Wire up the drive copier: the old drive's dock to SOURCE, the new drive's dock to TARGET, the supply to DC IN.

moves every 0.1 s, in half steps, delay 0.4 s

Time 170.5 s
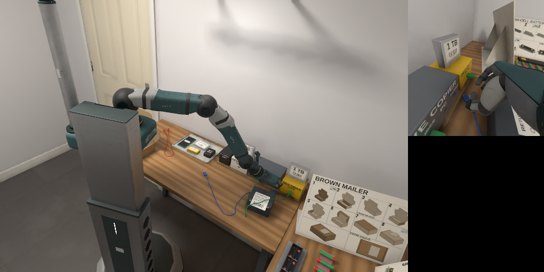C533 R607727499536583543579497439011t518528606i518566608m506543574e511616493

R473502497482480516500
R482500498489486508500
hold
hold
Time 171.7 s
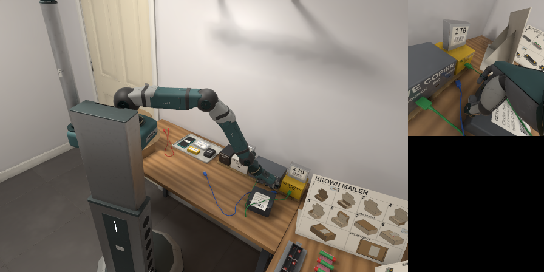C533 R599728493516594529588500453022t517521606i517573608m506543574e511609493

B553499461
B543500468
B529501479
B513501491
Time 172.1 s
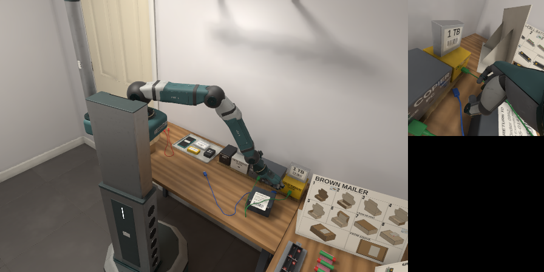C533 R607728494519595527582500443022t517521606i517573608m506543574e519609502

R497498500
hold
R500500500
hold
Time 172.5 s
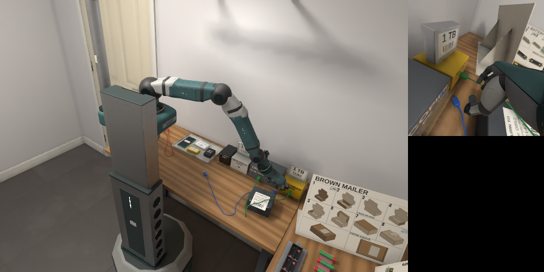C533 R613728494521595525577500437022t517521606i517573608m506543574e526609510

hold
hold
hold
hold
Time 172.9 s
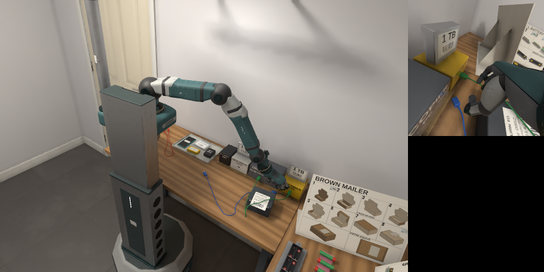C533 R613728494521595525578500437022t517521606i517573608m506543574e527609510

hold
R503524518500498500500t500502500i500498500 B500500500
R505548534502496499500t500504499i500496499m500500497
R505566538500496500500t500501500i500499500m499500500
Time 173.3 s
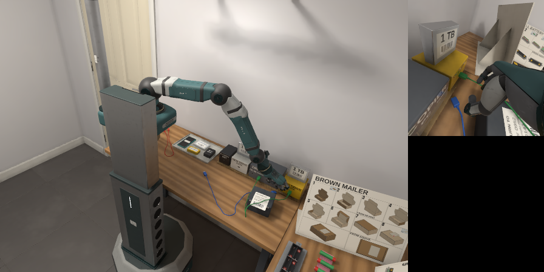C533 R613728493521595525577500437022t517521606i517573608m506543574e527609510

R505566528500496500500m500500501
R504564516
R503558508
R502548503
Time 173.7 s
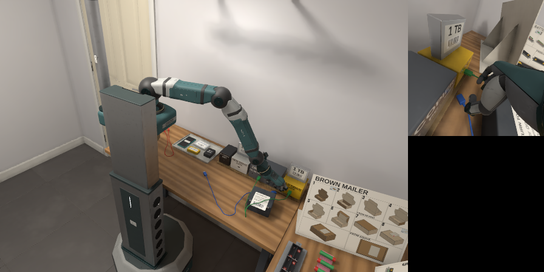C533 R613734497521594526578500438018t517523606i517570607m506543573e527613511

R500536503
R500520500
hold
R499502498500500500500
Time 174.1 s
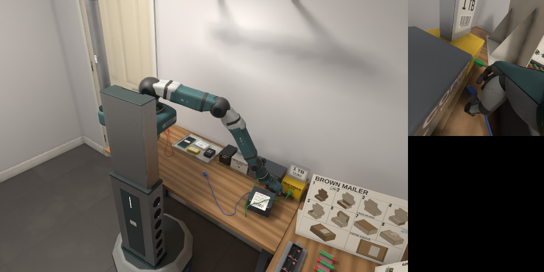C533 R614746500520594526579500439020t517523606i517571608m506543574e527627513

Rt500504500i500496500
R500502500t500506499i501494498m500500499
Rt501512497i502489496m500500497
Rt501515495i502488494
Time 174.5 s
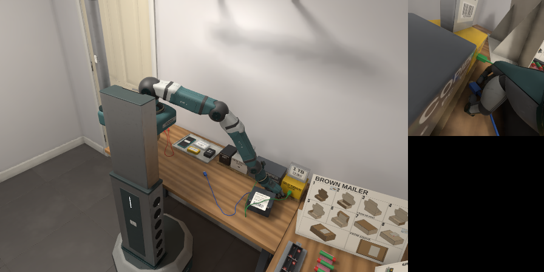C533 R614751500520594526579500439020t517522606i517571607m506543574e527632514

Rt500509497i501492497m500500497
Rt500504499i500497500m500500497
Rt500503500i500497501m500500497
Rt500504499i500496500m500500497
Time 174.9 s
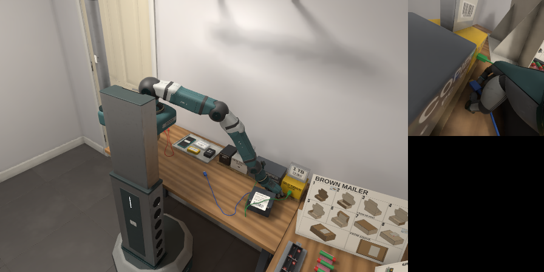C533 R614751500520594527579500439012t518527605i518566606m506544573e527632514

Rm500500497
Rm500500497
R500500500t500508497i501491497m500500497
Rt501511496i502489496m500500497
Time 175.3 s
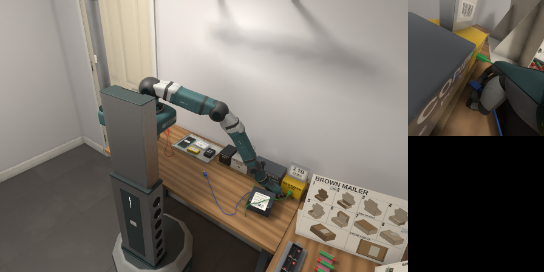C533 R614751500520594527579500439007t518531605i518563606m506544569e527632514

R499500498t501513495i502487495
Rt501514494i502487494m500501498
Rt501510496i502491496
R500500500t501507498i501494498
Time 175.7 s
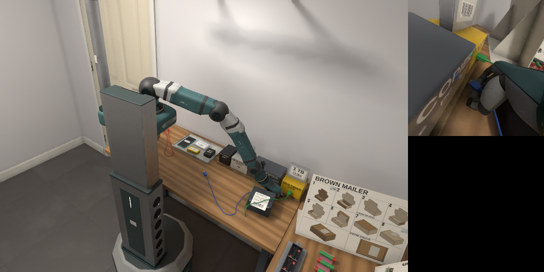C533 R614751500520594527579500439006t518532605i518562606m506544565e527632514

Rt500504499i500496499
hold
Rt500503498i501496498
hold
